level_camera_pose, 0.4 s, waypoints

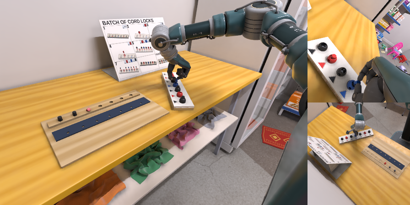R 119 318 696, 0 100 0, 90 0 43, 2, tips 17 34 106, 19 56 108, 6 45 62, -10 43 56, -22 42 51. Base. Camera 367, 2 53 84, 100 -4 0
R530580424500600500590500543002t500500500i500500500m500500500r500500500l500500500 B500500500

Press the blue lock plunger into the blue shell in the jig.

R530580424500600500590500543000t501505497i501494497m500499501
